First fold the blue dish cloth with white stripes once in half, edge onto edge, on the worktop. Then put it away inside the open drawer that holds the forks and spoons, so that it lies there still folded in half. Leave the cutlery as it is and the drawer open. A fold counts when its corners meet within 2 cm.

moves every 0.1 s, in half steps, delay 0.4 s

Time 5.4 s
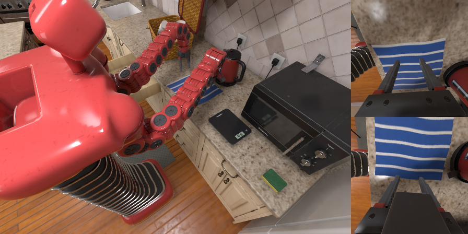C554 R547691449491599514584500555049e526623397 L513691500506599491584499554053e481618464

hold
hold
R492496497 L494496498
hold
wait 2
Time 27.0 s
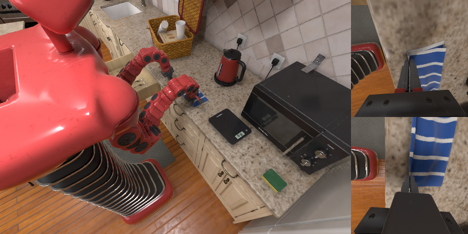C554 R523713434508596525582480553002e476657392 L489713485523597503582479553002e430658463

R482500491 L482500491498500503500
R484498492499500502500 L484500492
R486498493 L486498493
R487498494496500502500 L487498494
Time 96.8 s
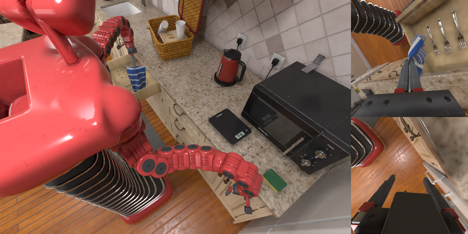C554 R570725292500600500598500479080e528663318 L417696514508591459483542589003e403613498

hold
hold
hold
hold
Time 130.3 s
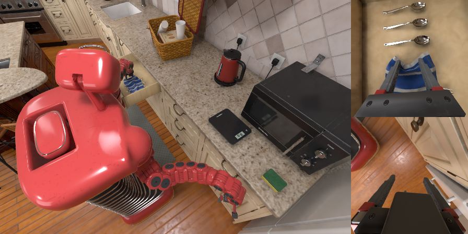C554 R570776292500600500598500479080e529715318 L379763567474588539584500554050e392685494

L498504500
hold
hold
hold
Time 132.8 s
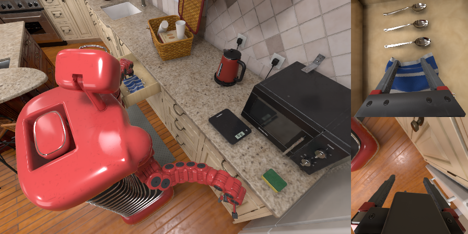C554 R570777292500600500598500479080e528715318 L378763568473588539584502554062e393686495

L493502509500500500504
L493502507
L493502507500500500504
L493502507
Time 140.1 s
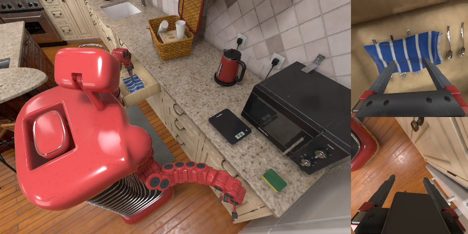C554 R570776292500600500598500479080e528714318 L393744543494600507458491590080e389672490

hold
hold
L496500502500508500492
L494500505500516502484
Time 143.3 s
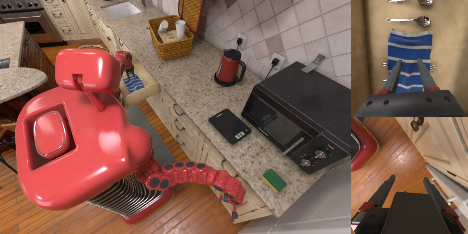C554 R570777292500600500598500479080e528714318 L389754555489598516576498565042e392677496

L498526502
L500524500
L498516500
hold
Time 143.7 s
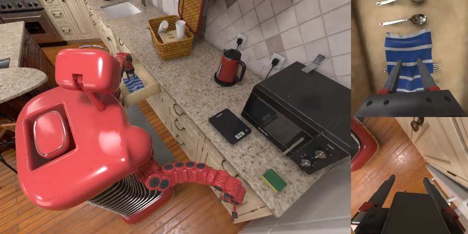C554 R570777292500600500598500479080e528714318 L388758556489598517584500554042e392679496

hold
hold
hold
L498504500
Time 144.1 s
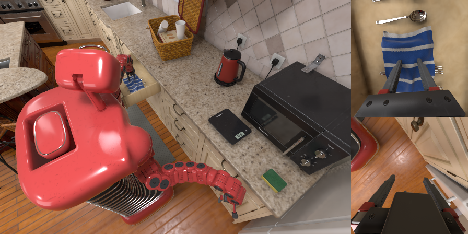C554 R570777292500600500598500479080e528714318 L388761556489598517584500554042e392682496

L498506500498500502500
L496510500
L496510502
L498510502
L498510500
L496508500
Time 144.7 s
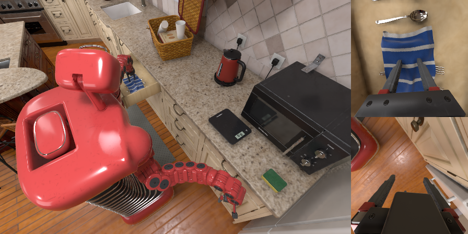C554 R570776292500600500598500479080e528714318 L388762556489598517584500554042e393682497

L496508500
L496508500
L498508500
hold
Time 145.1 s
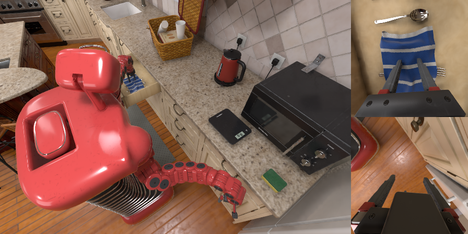C554 R570777292500600500598500479080e528714318 L388764557488598517584501554042e393684497

L498508500
hold
hold
hold
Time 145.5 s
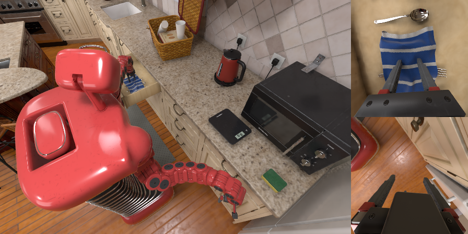C554 R570777292500600500598500479080e528714318 L388764557488598517584501554042e393684497

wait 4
L498506500500500500493
hold
hold
L498508498
L498508498498498500497
L498506498498498500496
hold
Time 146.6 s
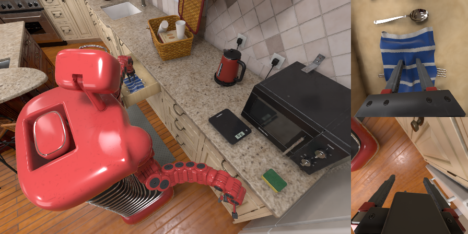C554 R570777292500600500598500479080e528714318 L388764557489598517584500554035e393684497

L498508498
L498508498500500500495
hold
hold
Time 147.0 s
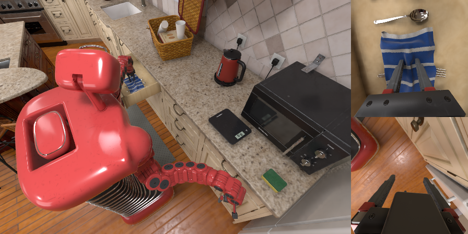C554 R570777292500600500598500479080e528714318 L388764557489598517584500554031e394685497

hold
L498508498498500500495
hold
hold
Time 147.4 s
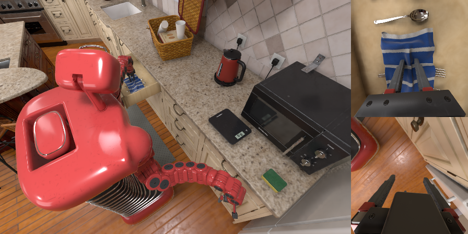C554 R570777292500600500598500479080e528714318 L388764557488598517584500554027e393685497

hold
L498506498500500500495
hold
L496508498
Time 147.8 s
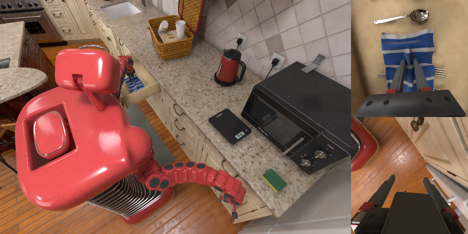C554 R570777292500600500598500479080e528714318 L388764557488598517584500554022e394685497

hold
L498508498498500500495
hold
hold
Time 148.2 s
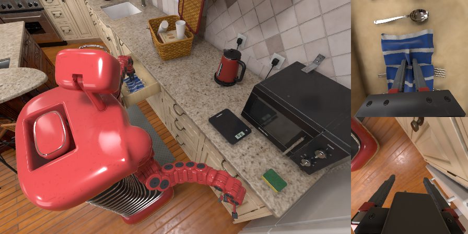C554 R570777292500600500598500479080e528714318 L388764557488598517584500554017e393684497

hold
L498506498500500500496
L498508498
hold
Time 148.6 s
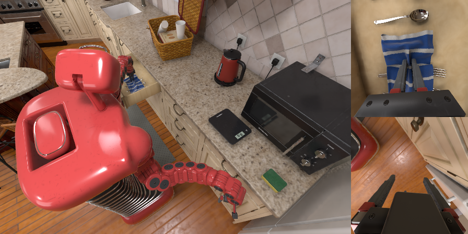C554 R570777292500600500598500479080e528714318 L388764557488598517584501554013e394685497

hold
L498508498498500498497
hold
hold
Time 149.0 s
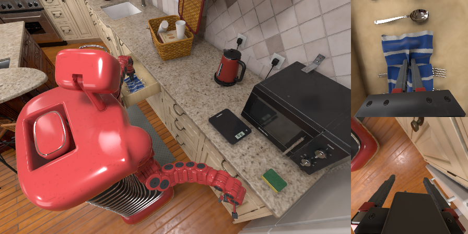C554 R570777292500600500598500479080e528714318 L388764557488598517584501554009e393684497

hold
L498506498
L498506498500500500490
L498508500
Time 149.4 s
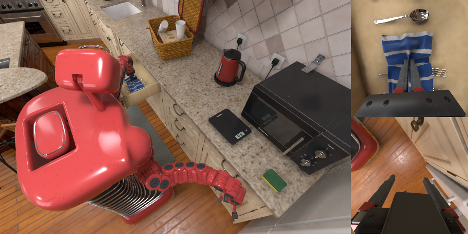C554 R570777292500600500598500479080e528714318 L388764557488598517584501554005e393685497

L498508500500500500504
L498500500
hold
hold
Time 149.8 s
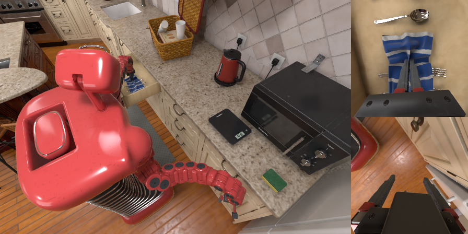C554 R570777292500600500598500479080e528714318 L388764557488598517584501554003e393685497

hold
hold
L498502500500500500495
hold
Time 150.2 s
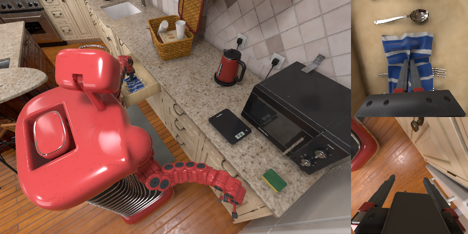C554 R570777292500600500598500479080e528714318 L388764557488598517584501554005e393684497

hold
hold
hold
L498498498
L500492496
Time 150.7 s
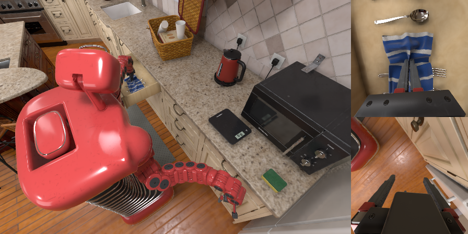C554 R570776292500600500598500479080e528714318 L388764557488598517584501554003e393684497

L502486496
L501480494
L503474492
L503472492
Re500500500 L503470490e495484489
Re498500500 L503472488e492498487
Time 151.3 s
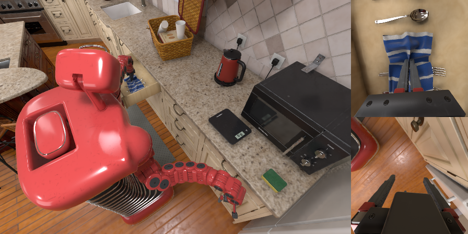C554 R570776292500600500598500479080e528714318 L388763557488598517584501554003e393683497

L505476487e492510485
Re500500500 L503476492e497512488
Re500500500 L504478496e499510492
L502482496
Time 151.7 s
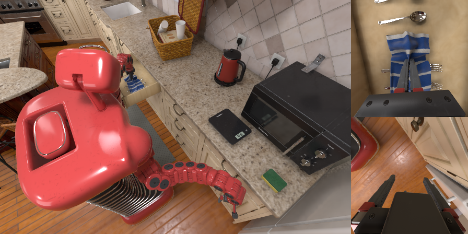C554 R570776292500600500598500479080e528714318 L389758555488598518584501554003e393678495

L502488498
hold
hold
hold
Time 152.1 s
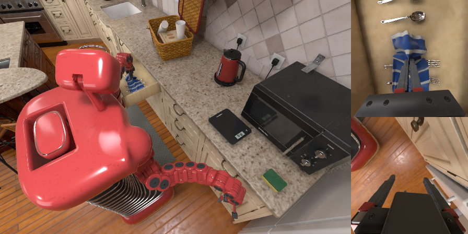C554 R570776292500600500598500479080e528713318 L390754553488598517584501554003e391680493

L498500500504500500500
L496498500508500499500
L496496500512498501500
L496496500516498500500
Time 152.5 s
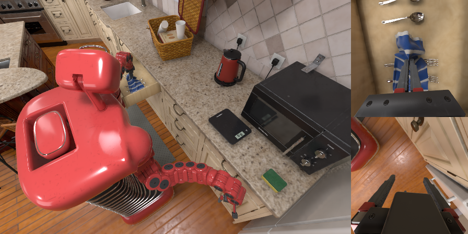C554 R570777292500600500598500479080e528714318 L390753553488598517584501554003e392680493

L496496500518498502500
L500494504522500502500
L513488511520506502500e508538465
L515488512516506500500e529570471
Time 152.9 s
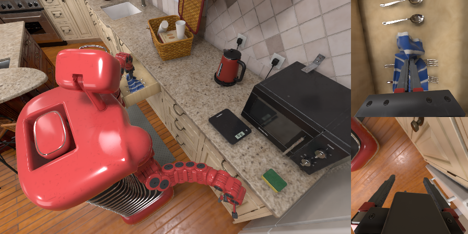C554 R570776292500600500598500479080e528714318 L390752553488597521584499554003e390680490

L500494502512500499500e543588475
L485502496508494499500e546578479
L483504492506494499500e544558483
L489502495508496501500e547546487
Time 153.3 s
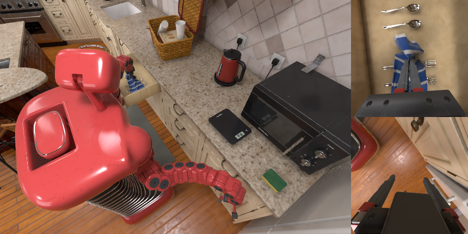C554 R570776292500600500598500479080e528713318 L392751554487593533585494553003e389683484

L496496502512498503500e559544483
L496496500516496502500e570548478
L496498496518496502500e574546476
L493500493517496504500e566538475
